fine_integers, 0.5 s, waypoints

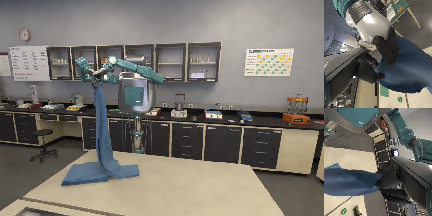R 500 -154 729, 35 23 -91, -48 88 4, 1, tips 15 36 125, 22 52 126, 5 54 127. L 550 -121 731, 23 8 -97, -48 88 -4, 2, tips 14 -33 124, 23 -49 125, 8 -51 127. Base. Camera 1595 531 778, -97 -16 -18, -16 99 1
49972,-15369,72861,-6661,26405,1984,134,1486,3645,12526,2189,5163,12597,499,5394,12737,54958,-12099,73082,-7174,28034,315,159,1381,-3346,12424,2258,-4908,12531,771,-5102,12702,0,0,0

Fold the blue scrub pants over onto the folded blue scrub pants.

50089,-16265,72319,-6542,26426,1959,0,1920,6936,11076,1867,3071,11571,501,4046,11994,55189,-12838,72348,-7018,28003,372,0,1831,-6277,11200,1849,-2947,11558,455,-3883,11957,0,11,0
